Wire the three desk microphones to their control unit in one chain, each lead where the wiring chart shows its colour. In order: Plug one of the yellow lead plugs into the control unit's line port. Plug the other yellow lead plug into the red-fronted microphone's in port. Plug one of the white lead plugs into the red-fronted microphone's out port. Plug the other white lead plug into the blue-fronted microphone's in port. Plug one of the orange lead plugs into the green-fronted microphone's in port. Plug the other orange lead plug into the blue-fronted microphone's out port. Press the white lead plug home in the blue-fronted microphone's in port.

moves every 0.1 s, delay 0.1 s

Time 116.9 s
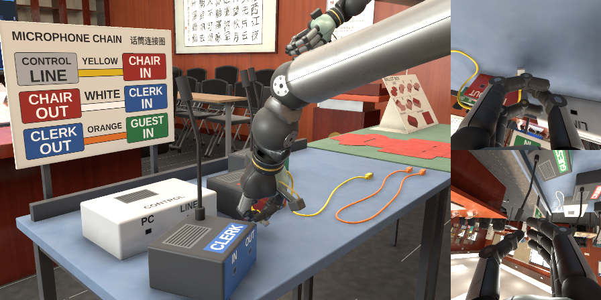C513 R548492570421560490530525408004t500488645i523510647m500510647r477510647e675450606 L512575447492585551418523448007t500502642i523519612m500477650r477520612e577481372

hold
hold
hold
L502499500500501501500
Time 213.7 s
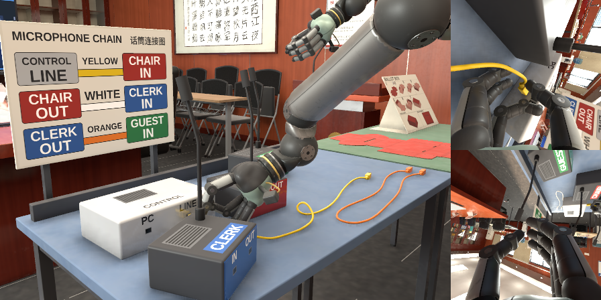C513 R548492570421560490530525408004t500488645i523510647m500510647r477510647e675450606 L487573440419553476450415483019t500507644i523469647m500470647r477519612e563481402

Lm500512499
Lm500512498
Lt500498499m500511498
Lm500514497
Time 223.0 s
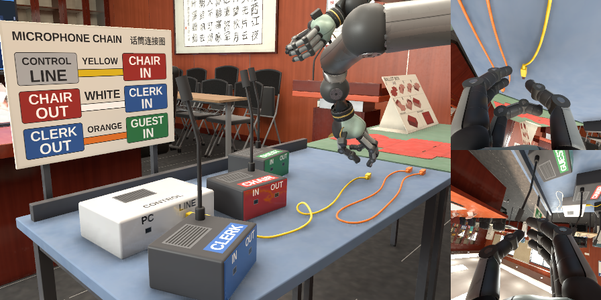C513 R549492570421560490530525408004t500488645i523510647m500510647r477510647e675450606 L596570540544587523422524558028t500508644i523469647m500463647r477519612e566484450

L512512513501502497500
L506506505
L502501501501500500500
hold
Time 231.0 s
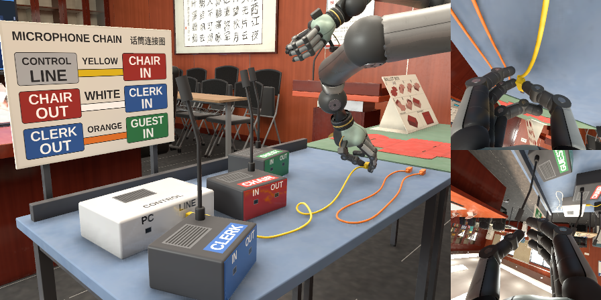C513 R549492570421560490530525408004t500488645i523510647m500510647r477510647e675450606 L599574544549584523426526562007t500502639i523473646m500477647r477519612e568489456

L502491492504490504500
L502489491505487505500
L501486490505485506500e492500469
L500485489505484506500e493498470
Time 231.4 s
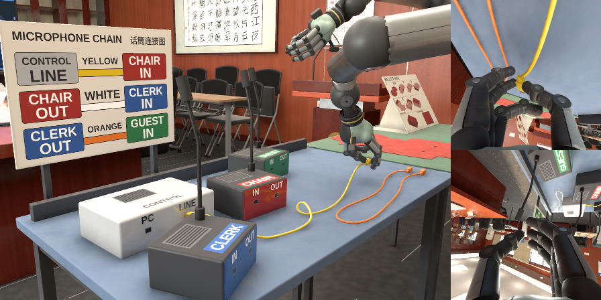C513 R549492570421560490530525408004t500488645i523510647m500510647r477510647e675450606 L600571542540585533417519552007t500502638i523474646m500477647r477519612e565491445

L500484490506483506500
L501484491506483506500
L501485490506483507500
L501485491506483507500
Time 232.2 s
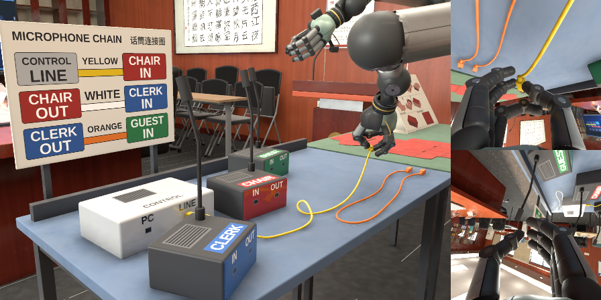C513 R548492570421560490530525408004t500488645i523510647m500510647r477510647e675450606 L599558534497581559400494503007t500502638i523474646m500477647r477519612e562490428

R491511480493505495500 L495488486504487506500
R488514476491507494500 L487490482503491506500e499491492
R485517470489508493500 L476494475501495507500e498491475
R483516468488509493500 L467497470499500506500
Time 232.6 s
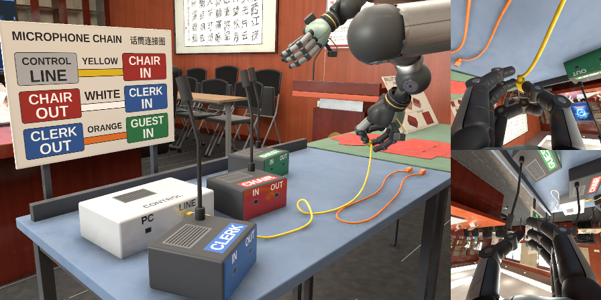C513 R544498561425565489524511403004t500488645i523510647m500510647r477510647e666450603 L595553528479576562402485485007t500502638i523474646m500477647r477519612e562488428

R481516466487510492500 L464499467498502506500
R481516465487510492500 L464499466498502506500
R485518466487509492500 L465499465498502507500
R488519466487509492500e472509479 L466498463497502508500
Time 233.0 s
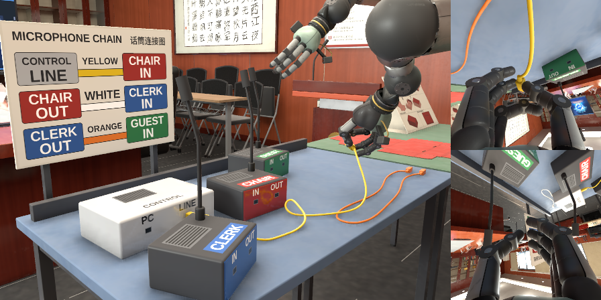C513 R535505547431571486509490401004t500488645i523510647m500510647r477510647e652452595 L578553514473575560404476487007t500502638i523474646m500477647r477519612e562486408

R491518464487510492500e473509478 L469498462497500510500
R493517460487510493500e474511478 L473498463497499511500
R496517457487510493500e476513478 L474499462496497513500
R498517456487509493500e478514478 L473500462496496515500
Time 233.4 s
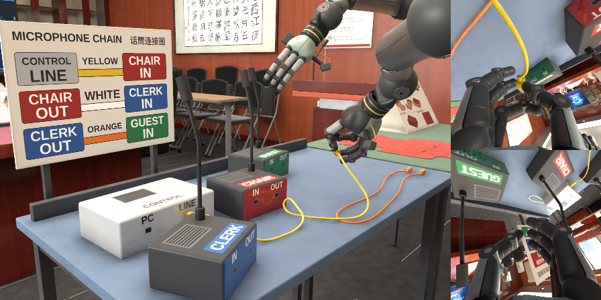C513 R531514530437575481492470405004t500488645i523510647m500510647r477510647e640456586 L564552497462573556409461489007t500502638i523474646m500477647r477519612e569485387

R499516454486510493500e478514476 L472499460496495516500
R499514454486510493500 L473499460496495516500
R501514454487510493500 L475500462496494515500
R502515456487510493500 L477501467495494514500
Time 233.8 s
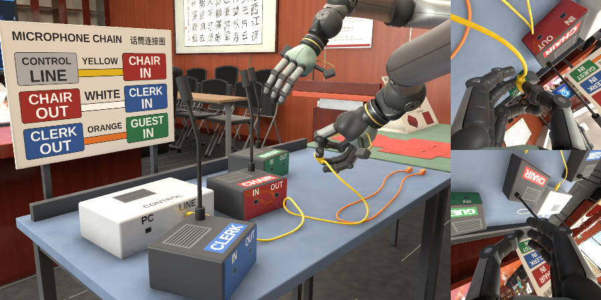C513 R529521510442577474474453416004t500488645i523510647m500510647r477510647e630462576 L551552480442565549421440485007t500502638i523474646m500477647r477519612e578486370

R503517455486510492500 L479504473493492513500
R502517456486510492500 L481507479491490512500e498506503
R501517456487510493500 L483510484490489510500
R500518461487510494500 L484511488490487509500
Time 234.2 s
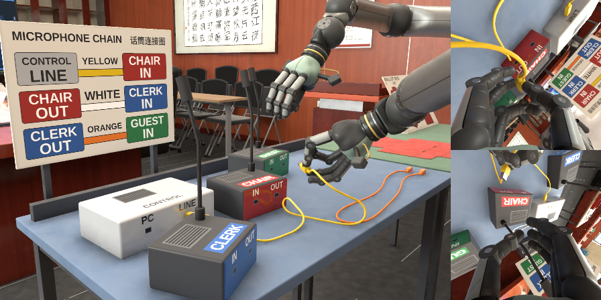C513 R530529489447578467456441432004t500488645i523510647m500510647r477510647e623470566 L541555468425558533435425484007t500502638i523474646m500477647r477519612e583488365

R497518472488511494500 L486512490489486508500
R493518485489513494500 L486510491489486508500e472499538
R489517497490514495500 L487509491489487509500e476499538
R487518503490514496500 L487510491489487509500e482507534
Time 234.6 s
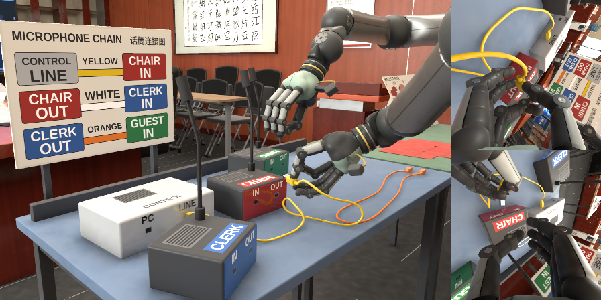C513 R527537479448577463440436452004t500488645i523510647m500510647r477510647e619479557 L534560463415552508448416485007t500502638i523474646m500477647r477519612e575489377

R486519506491515496500 L487510491489487508500e488515532
R485518506491515496500 L488511490490487507500e492518528
R486519505491515496500 L489512492491489507500e494518523
R487518505492514496500 L492511495494492505500e497516519
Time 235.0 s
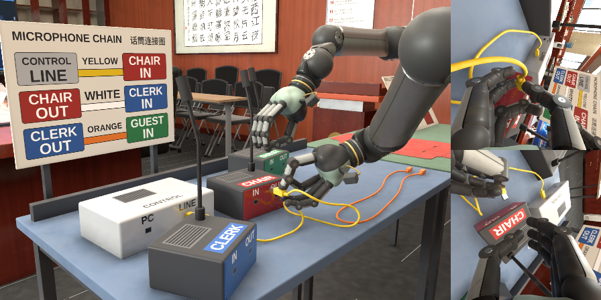C513 R520546481445575464427436476004t500488645i523510647m500510647r477510647e619487553 L527565458410540484461409490007t500502638i523474646m500477647r477519612e568493391

R490519505493511497500 L495511499497496503500
R494519502495507498500 L497511502499499501500
R499518501498504499500 L498510503
R502516500 L499509502
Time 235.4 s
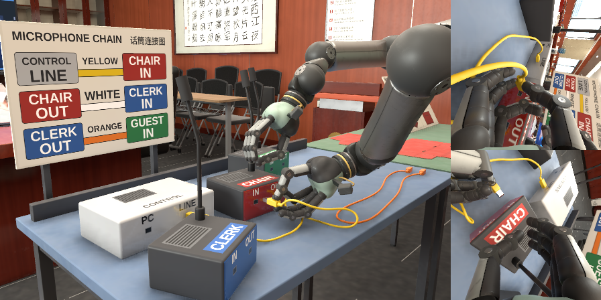C513 R515555482444575465422438493004t500488645i523510647m500510647r477510647e619493549 L525570457409536478465407492007t500502638i523474646m500477647r477519612e567498397

R503513500 L500504502500500500500
R502509500e500502497
R502504500 L501499500
hold
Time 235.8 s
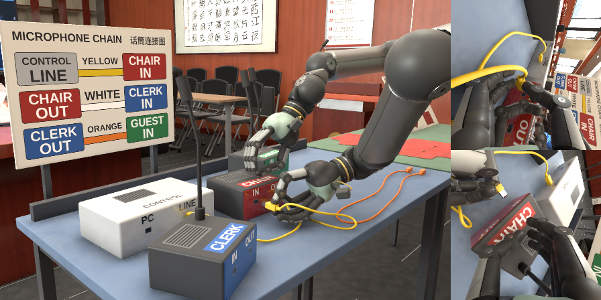C513 R515560482443575466422438494004t500488645i523510647m500510647r477510647e619496548 L524572458410536478464407492007t500502638i523474646m500477647r477519612e567499398

hold
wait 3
R501499501 L502499502
hold
R502499501
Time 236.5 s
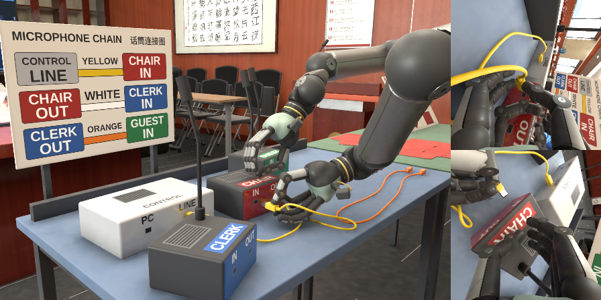C513 R515560482443575466422438494004t500488645i523510647m500510647r477510647e619496548 L524573458410536478464407492007t500502638i523474646m500477647r477519612e567499398

hold
hold
R501502501 L499498503500501499500
R501506501 L496499506500503498500
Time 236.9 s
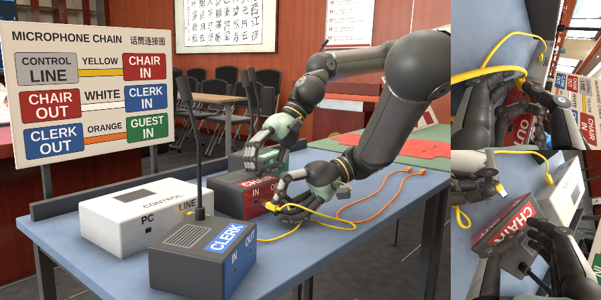C513 R516560483443575466422438494004t500488645i523510647m500510647r477510647e619496549 L524573458410536478464407492007t500502638i523474646m500477647r477519612e567500398

R501508501 L494500507500503498500
R501508501 L494500506500503499500
hold
Rt500496503 L499500501
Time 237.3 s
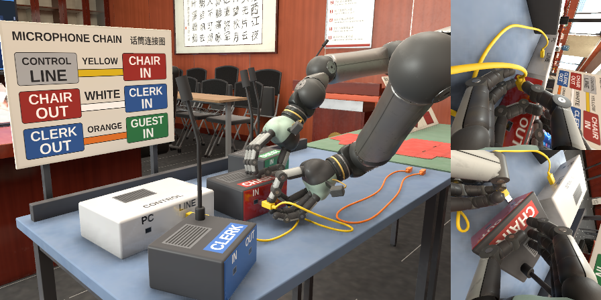C513 R516562483443575466422438494000t500492643i523510647m500510647r477510647e619498548 L522573461410539481462408494007t500502638i523474646m500477647r477519612e568500397

Rt500494503
Rt500493504
Rt500492504
Rt500491505
Rt500490505
Rt500489505
Rt500488505 L500500501
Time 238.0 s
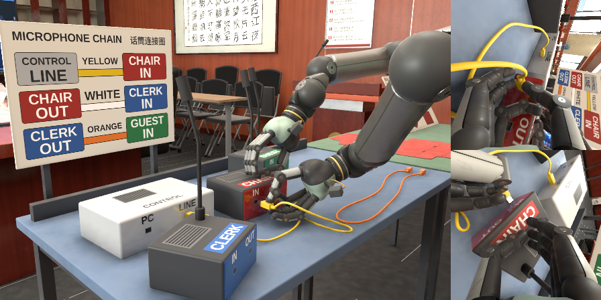C513 R516562483443575466422438494000t500492644i523510647m500510647r477510647e619498548 L522573461410539482462408494007t500502638i523474646m500477647r477519612e568500397

hold
Rt500487505 L500500500
R500506501t500486505 L500500500
hold
Rt500485505
L500499500
Rt500484505 L498499500
Rt500484505 L497499501
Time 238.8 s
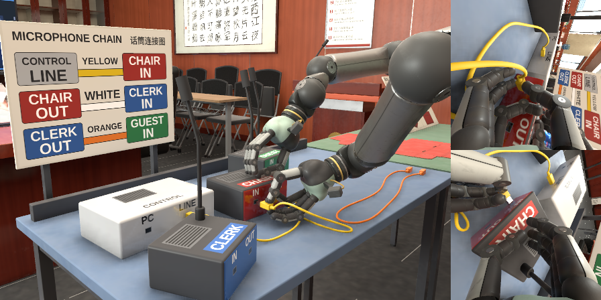C513 R516562483443575466422437494001t500491644i523510647m500510647r477510647e619497548 L521573461410539482462408494007t500502638i523474646m500477647r477519612e568500397

Rt500483505 L498499502
L499499502
Rt500483505 L499499503
Rt500482505 L498499504
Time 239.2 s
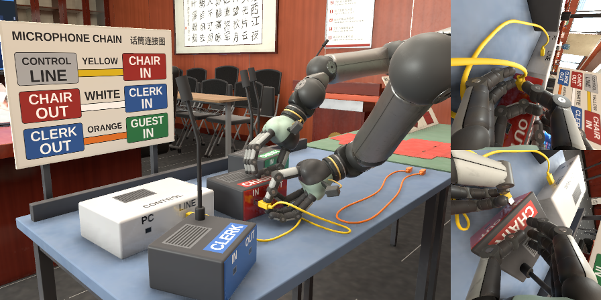C513 R515562483443574466422437494002t500490644i523510647m500510647r477510647e619497548 L520573462410539482462408494007t500502638i523474646m500477647r477519612e568501397

L497499504
L497499504
hold
hold
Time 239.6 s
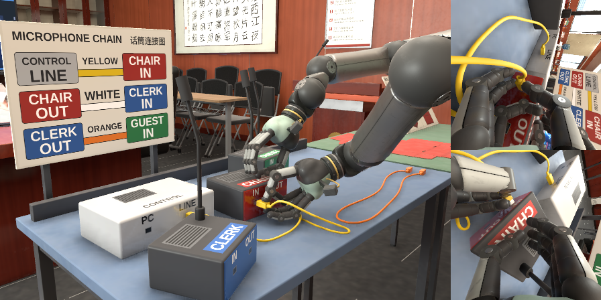C513 R515562483443574466422437494002t500490644i523510647m500510647r477510647e619497548 L519573463410539482462408494007t500502638i523474646m500477647r477519612e568502398

hold
R501506501 L498499501504502501500
R502505500 L497500501506504502500
L496499502504503502500
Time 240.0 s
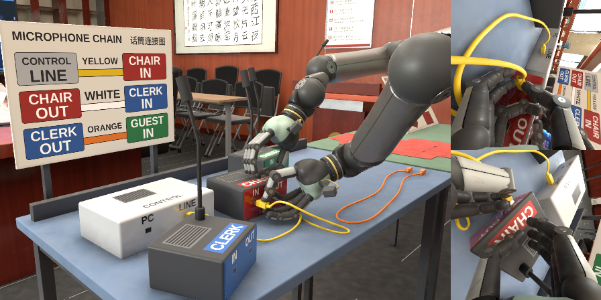C513 R515562483443574466422437494003t500489644i523510647m500510647r477510647e619497548 L519573463409539485462408491007t500502638i523474646m500477647r477519612e568501398

hold
Rt500484505 L497499502
L498499502
hold
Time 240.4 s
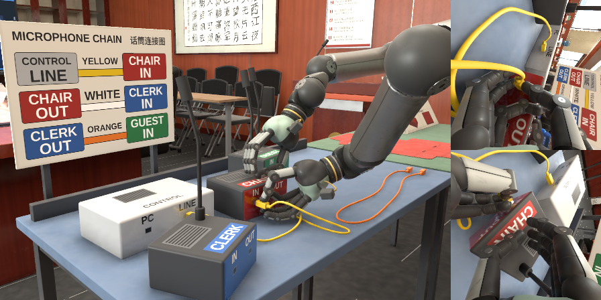C513 R515562483442574466422437494003t500489644i523510647m500510647r477510647e619497548 L518573464408538487463408490006t500501637i523474646m500477647r477519612e567498399

Rt500485505
hold
Rt500486504
L498499501
hold
Lt500504503m500491500
Lt500507504m500489500
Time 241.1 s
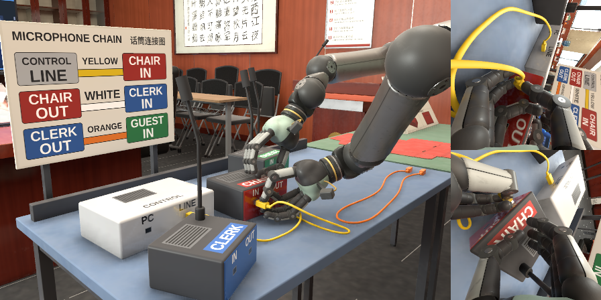C513 R515562483442574466422437494003t500489644i523510647m500510647r477510647e619497548 L518573464408538487463408490006t500501637i523474646m500477647r477519612e567498399

Lt500510505m500489500
Rt500486505 Lt500506503m500493500
R502505501 Lt500502502m500499499
Lt500499502
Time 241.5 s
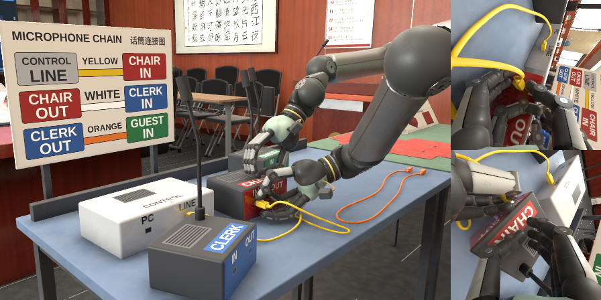C513 R515562483443574466422437494003t500489644i523510647m500510647r477510647e619497548 L517573464408538487463408490025t500508641i523474646m500466647r477519612e567498399

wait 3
Rt500487505 Lt500500501
hold
Rt500487504
Rt500487504
L502500500
L505500496
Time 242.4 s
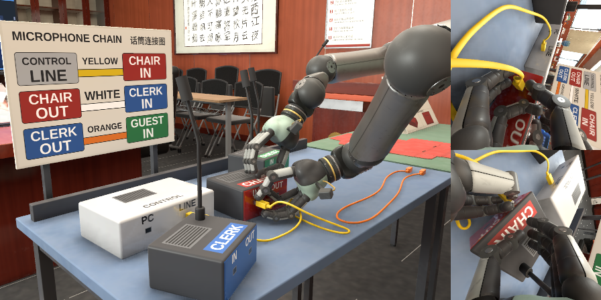C513 R515562483443574466422437494003t500489644i523510647m500510647r477510647e619497548 L517573464408538487463408490023t500508644i523474646m500467646r477519612e567498399

Rt500487504 L509500493
L510500491
L509500493
L506500496
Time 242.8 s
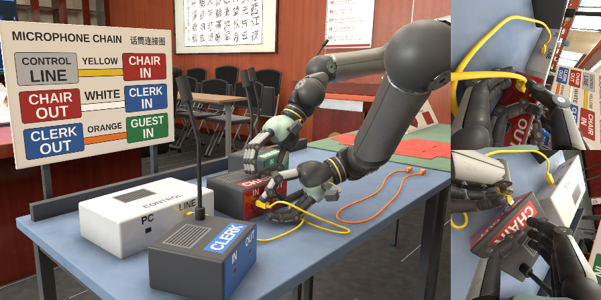C513 R515562483443574466422437494003t500489644i523510647m500510647r477510647e619497548 L520573461408538487463408490023t500508644i523474646m500467646r477519612e566496398

hold
hold
hold
Rt500488504 Lt500495497m500509501
Lm500508502
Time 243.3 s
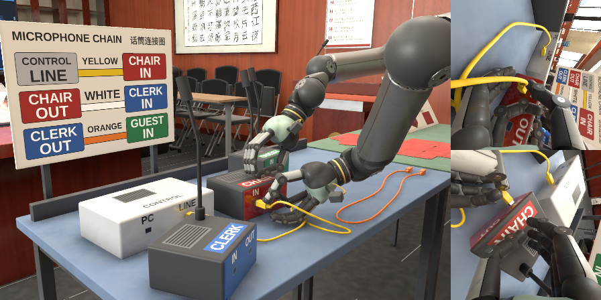C513 R515562483443574466422437494003t500489644i523510647m500510647r477510647e619497548 L522573460408538487463408490023t500508644i523474646m500467646r477519612e566495398

Lm500508502
Lm500510500
Lm500512499
Lm500512498
